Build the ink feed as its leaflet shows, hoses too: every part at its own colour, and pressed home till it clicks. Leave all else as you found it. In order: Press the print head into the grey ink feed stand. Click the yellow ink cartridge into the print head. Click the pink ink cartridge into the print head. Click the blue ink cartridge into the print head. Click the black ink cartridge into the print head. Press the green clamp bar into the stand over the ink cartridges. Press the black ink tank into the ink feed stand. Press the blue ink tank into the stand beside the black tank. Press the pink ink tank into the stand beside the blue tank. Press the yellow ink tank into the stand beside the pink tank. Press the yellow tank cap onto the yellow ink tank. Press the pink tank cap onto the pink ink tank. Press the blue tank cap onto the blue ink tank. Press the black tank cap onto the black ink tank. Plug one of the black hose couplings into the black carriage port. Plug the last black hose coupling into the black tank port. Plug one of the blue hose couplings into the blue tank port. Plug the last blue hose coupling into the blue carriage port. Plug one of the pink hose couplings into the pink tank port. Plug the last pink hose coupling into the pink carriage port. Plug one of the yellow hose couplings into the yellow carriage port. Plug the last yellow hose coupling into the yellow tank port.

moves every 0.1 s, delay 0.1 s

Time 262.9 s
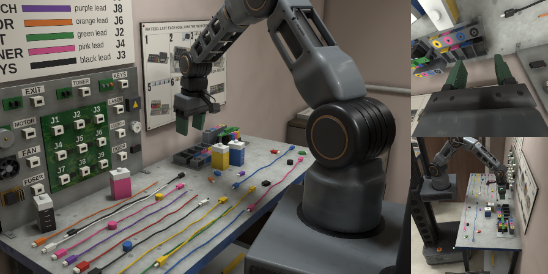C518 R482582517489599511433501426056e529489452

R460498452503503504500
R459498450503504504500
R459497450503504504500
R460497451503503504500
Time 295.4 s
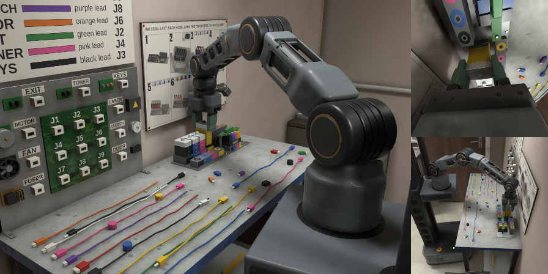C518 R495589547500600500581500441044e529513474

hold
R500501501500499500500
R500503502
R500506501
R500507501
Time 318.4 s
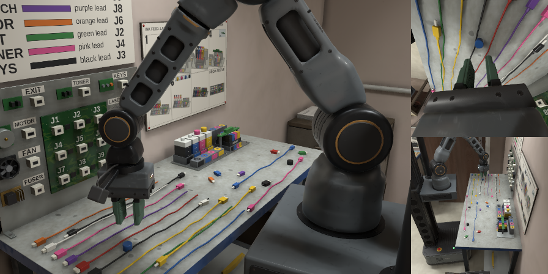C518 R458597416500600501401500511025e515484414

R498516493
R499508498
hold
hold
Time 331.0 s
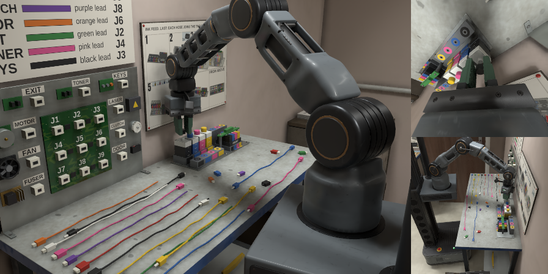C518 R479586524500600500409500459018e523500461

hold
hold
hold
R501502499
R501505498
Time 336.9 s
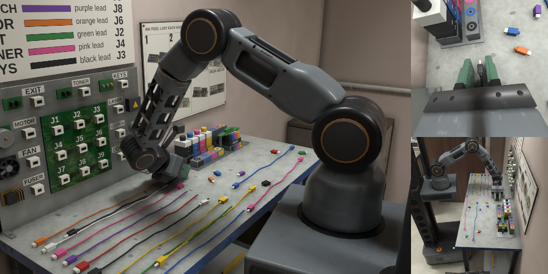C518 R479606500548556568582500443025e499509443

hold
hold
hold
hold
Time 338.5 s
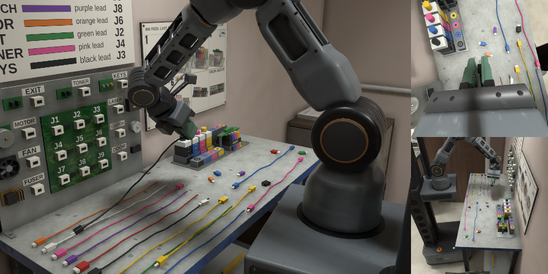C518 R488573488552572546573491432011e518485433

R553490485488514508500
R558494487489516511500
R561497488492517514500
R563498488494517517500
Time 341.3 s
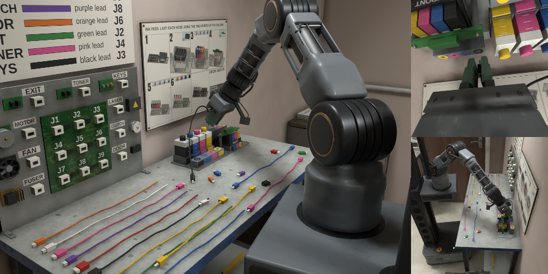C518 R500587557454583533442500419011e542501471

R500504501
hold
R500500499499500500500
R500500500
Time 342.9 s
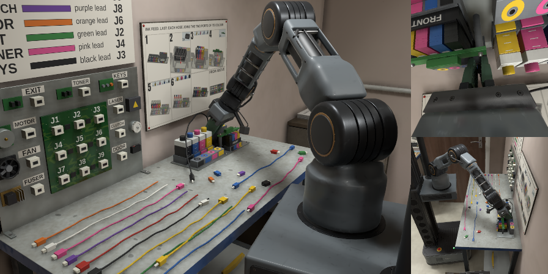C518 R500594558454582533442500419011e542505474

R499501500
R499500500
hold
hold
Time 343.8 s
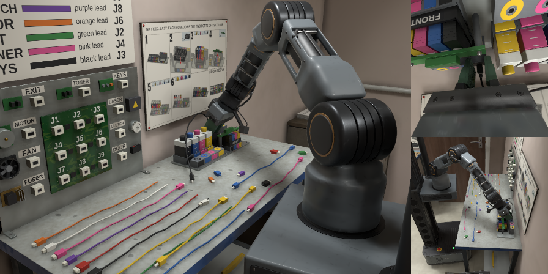C518 R500594558455583533442500419025e541505474

hold
hold
hold
R507489496
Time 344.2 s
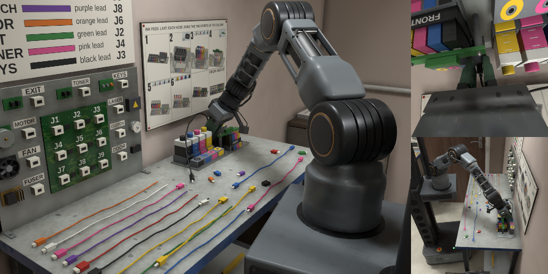C518 R500594558455583533442500419017e541505474

R512479490500501499500
R510477480496504495500
R503483471492508490500
R496489460487512485500
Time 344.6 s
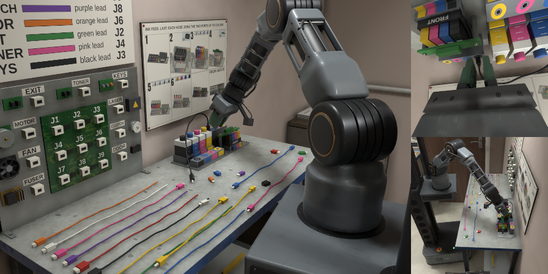C518 R504586552460586531438500421017e543498469

R494494450483515482500
R491498444479518480500
R487501440475520479500
R484501439473521480500
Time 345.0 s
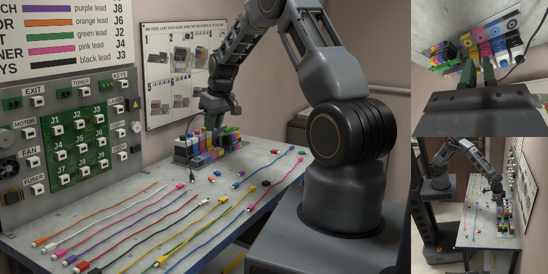C518 R500584530489599513422499438017e538491459

R482501439471521482500
R482504439469521484500
R481509438467521486500
R481517444470519490500
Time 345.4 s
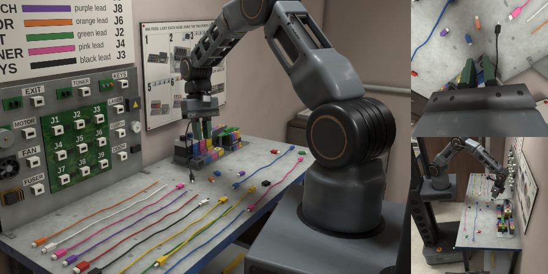C518 R493585505510595471406499465017e529494458

R482526454474516493500
R487531472482511496500
R493530491491506498500
R497521500
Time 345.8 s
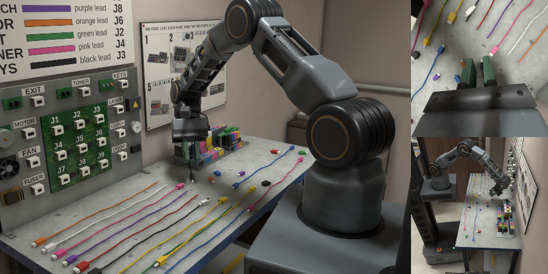C518 R487596489509580441401500484017e522503463

R499510502499501500500
hold
hold
R498502499503503494505
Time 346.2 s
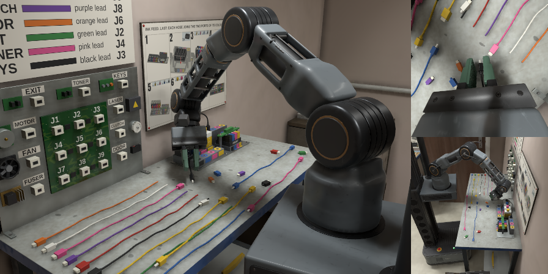C518 R486600490509579440401500486017e520508465

R497505498507506486500
R497506497509508481500
R498507497508509480500
R500509500505507485500
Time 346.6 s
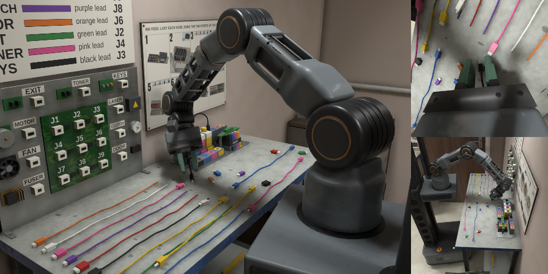C518 R485602489520582446402521496022e517509464

R502511503502503492500
R502508503500501497500
hold
hold
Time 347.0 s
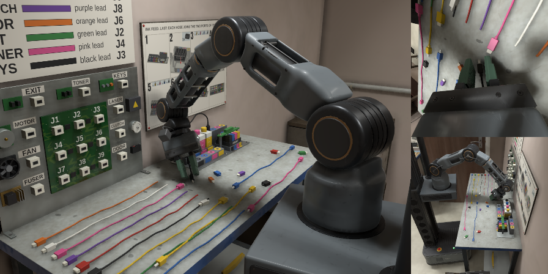C518 R486605490527580447405532501022e514513465

hold
R500500500500500500478
hold
hold
hold
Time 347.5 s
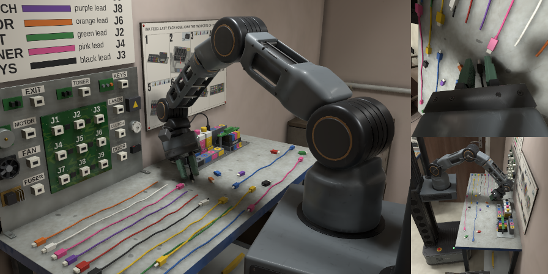C518 R486605490527580447405532501021e514513465

hold
hold
R501494499501499500500
R502483497503498501500
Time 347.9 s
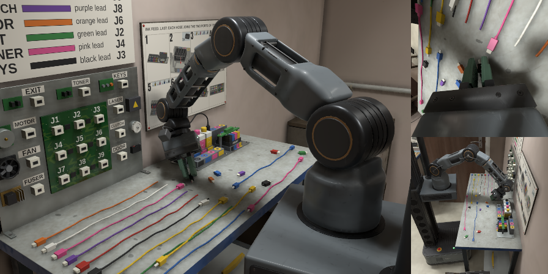C518 R486605490527580447405532501011e514513465

R505477502510492502500
R508479512519483504500
R508484521526476508500
R508487526529473512500
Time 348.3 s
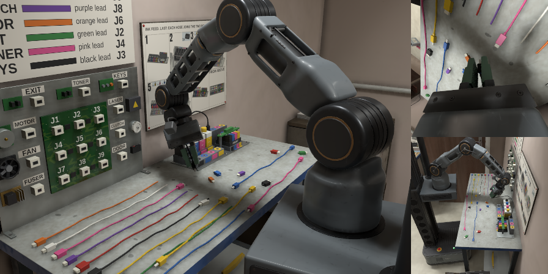C518 R488597492530590469405528491011e517503459

R508491528528471515500
R506494529526470518500
R504496528523470520500
R502496524519471521500
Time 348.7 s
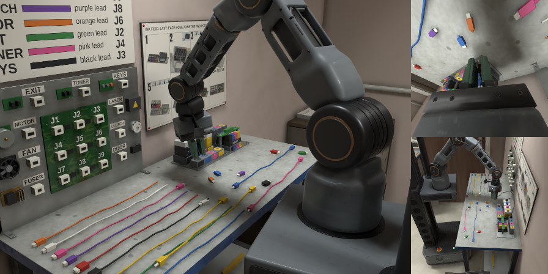C518 R491594504510598516410516460011e525489449

R501497520515475519500
R501498514510483514500
R501500509506489509500
R501500506503492506500
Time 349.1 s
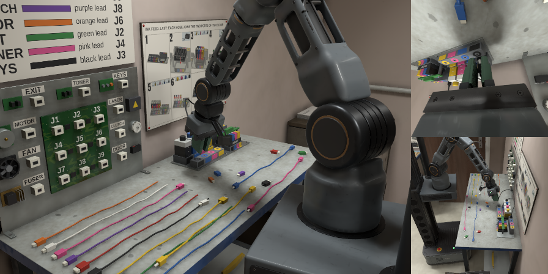C518 R491593511480592532424506435011e533484448

R501501504503493506500
R500501504503493506500
R500501505503493505500
R501501505503492505500
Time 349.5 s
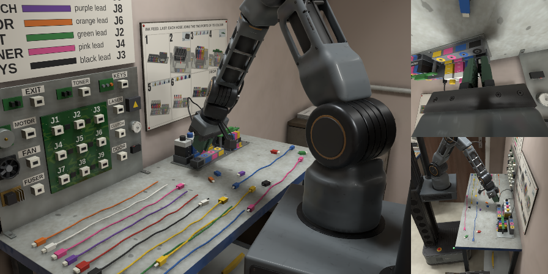C518 R492593513469589534431503428011e535484449

R501502504503492506500
R500508505503492507500
R499514505503493506500
R499512504502495504500
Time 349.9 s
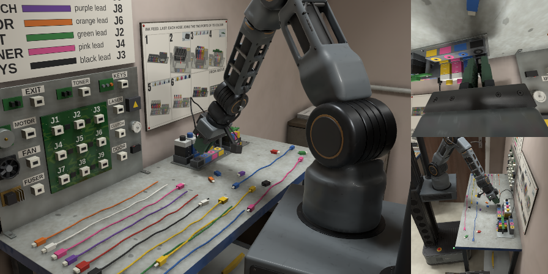C518 R492596515457584533439500421011e537486452

R499506501
hold
hold
hold
R499502499502500503500
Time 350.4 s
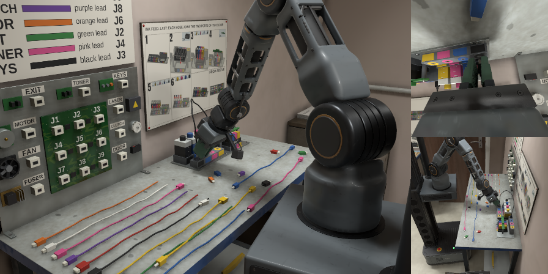C518 R492598516454583533441500419011e537488455

R499503499504500505500
R501502500504500504500
R501500500503500503500
hold
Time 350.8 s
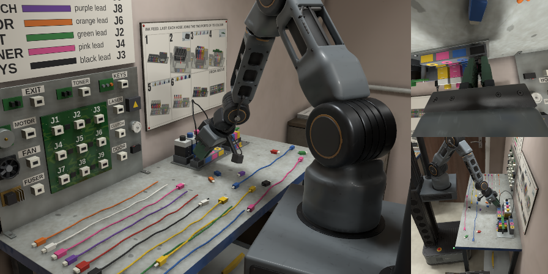C518 R492599516451579536441500419011e537488456

hold
R500500500
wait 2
R500501499501500501500
R501503499502500503500
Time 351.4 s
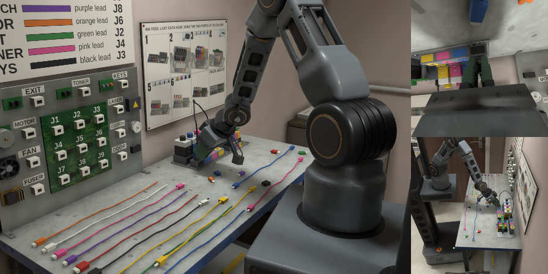C518 R492599515449578537441500419011e537488456

R501506500
R501508500
R500510499
R500513499
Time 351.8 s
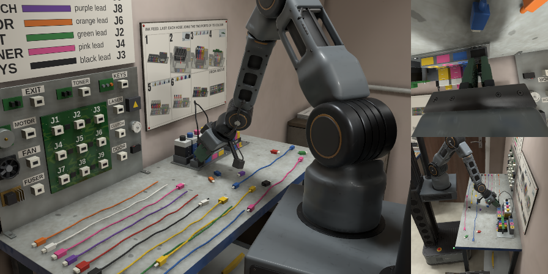C518 R492601515447576539441500419011e537490458

R500512499
R500508499
R500504499
R500502499
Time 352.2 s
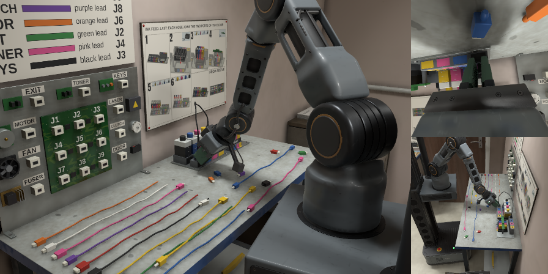C518 R492602515446574539441501419011e536491459

R500501498
hold
hold
R500501498500500500514
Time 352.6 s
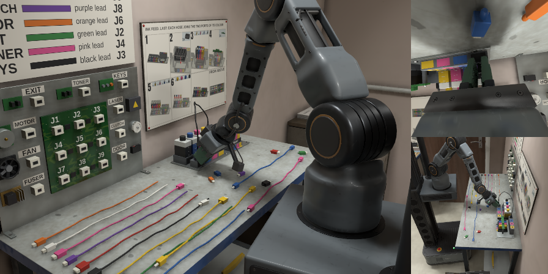C518 R492602515447575539441501419011e536491458

R500501498500500500511
hold
hold
R500500500
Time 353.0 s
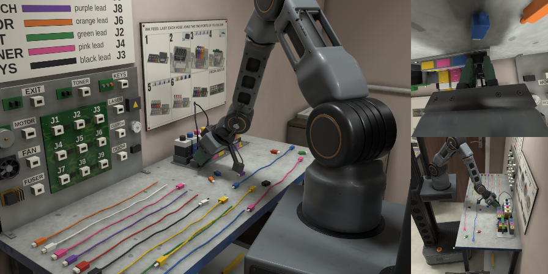C518 R492603515447575539441501419022e536491459

hold
hold
hold
R506491496
R512481491
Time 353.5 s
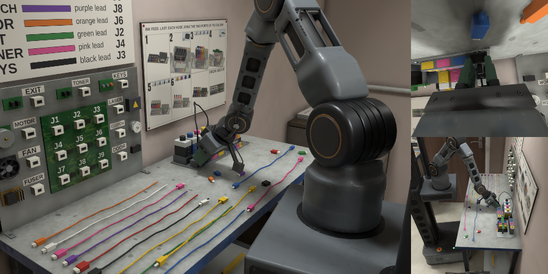C518 R492603515447575539441501419022e536491459

R514475491499501499500
R511476493498502498500
R508482495497504497500
R506488495496505496500
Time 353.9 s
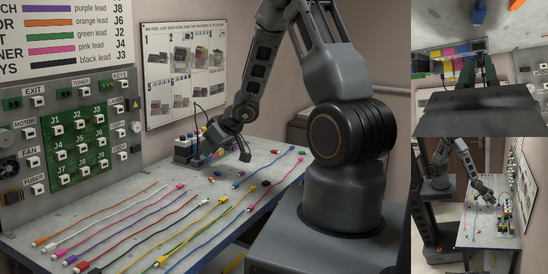C518 R497593512449577539440500420022e541484451

R505490495496505495500
R505490495496506495500
R505490495496506495500
R505490495495506495500
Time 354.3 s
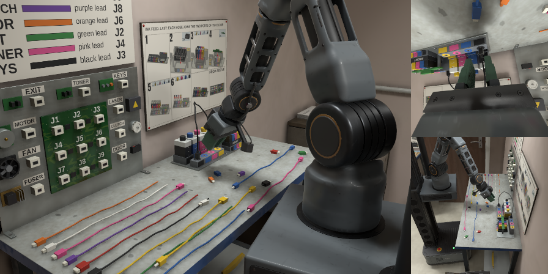C518 R499589509457582538434500425022e543480445

R505491495495506495500
R505494495495507495500
R504496496494507495500
R504498496494507495500
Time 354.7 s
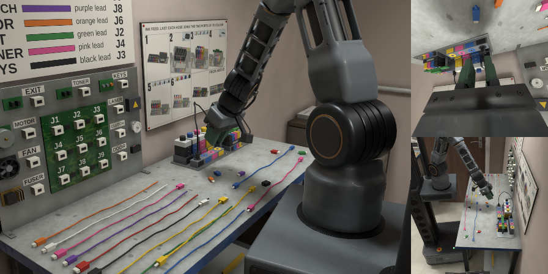C518 R501585507466587536428500431022e544477440

R505498496494507495500
R505497496494508495500
R505497496494508495500
R505498495494507495500
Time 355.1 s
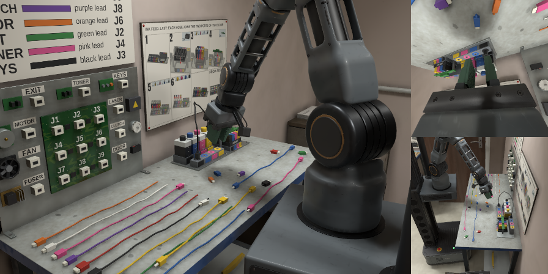C518 R503584506476592531421500439022e544477438

R506498493491510494500
R509498488483518491500
R512499483476525488500
R513500481472528489500
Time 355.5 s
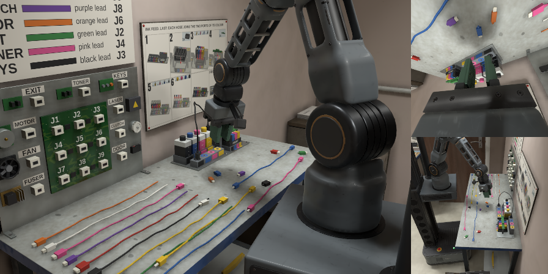C518 R506583502489598519412499453022e543477438

R511500480470528492500
R509499480469528495500
R508499479468528498500
R507500480468529502500
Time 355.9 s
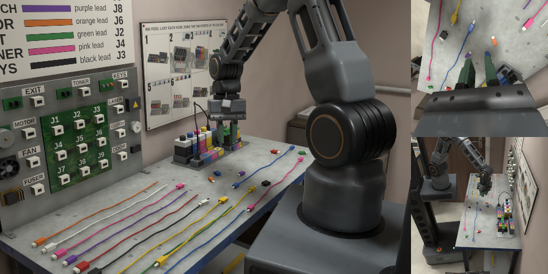C518 R511582494502598478400500493022e541481446

R507503480469529506500
R506508480470528509500
R504516482472527511500
R503529486476524511500
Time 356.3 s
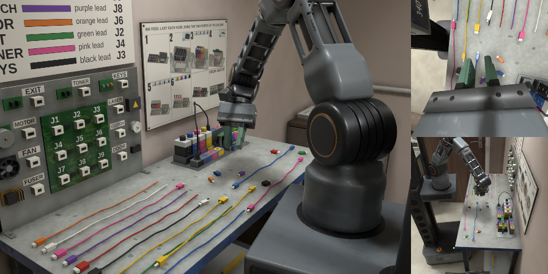C518 R514584485478578442406499534022e544486456

R502538491482518510500
R500536494490510506500
R498527497497504502500
R499515499
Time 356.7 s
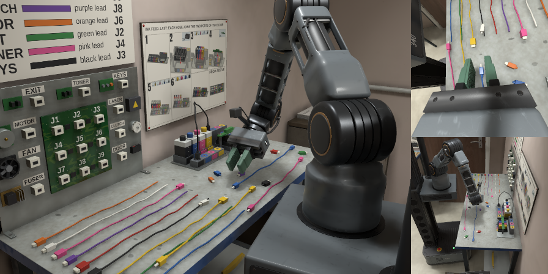C518 R514597481452556432418500558022e547498470

R500507500
R501502501
hold
hold
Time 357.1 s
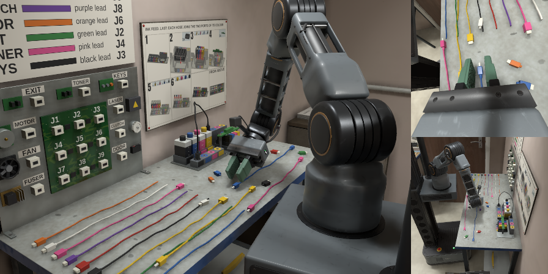C518 R514602481451556433419500558022e547501472

R502508500500499500500
R503515499500498500500
R502513499500498500500
hold
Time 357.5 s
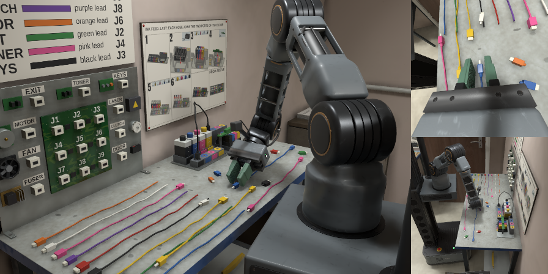C518 R515605481453556432418500557022e547503473

hold
hold
R500500500500500500478
hold
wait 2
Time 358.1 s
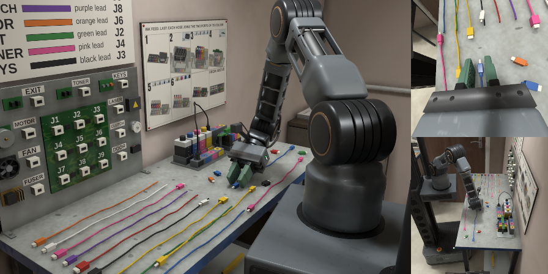C518 R515606480453556432418500557022e546504474

hold
hold
R501493502
R503481506
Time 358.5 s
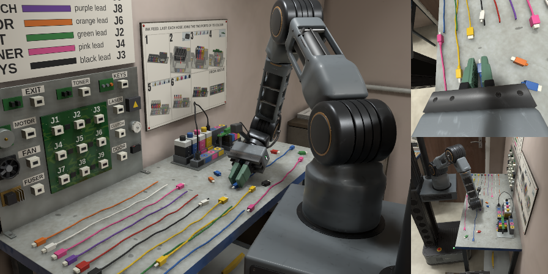C518 R515606481453556432417500557011e546504474

R507467509502500498500
R510457508505500496500
R511453503507499494500
R511454497509498493500
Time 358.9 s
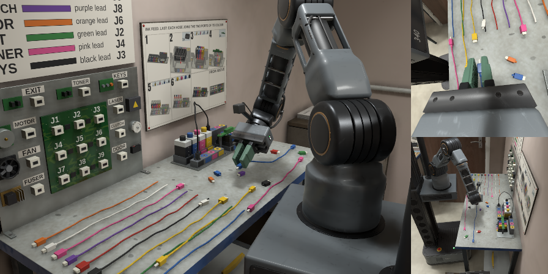C518 R518591484455561435418500557011e549495467

R511457489510497492500
R512462480511494493500
R512470472512492494500
R510479465514490495500
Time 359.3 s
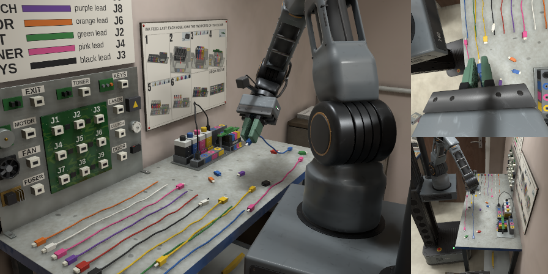C518 R523574478466575443414500552011e552480448

R510488457516488497500
R511496452518487499500
R508500459517488501500
R501501474514492503500
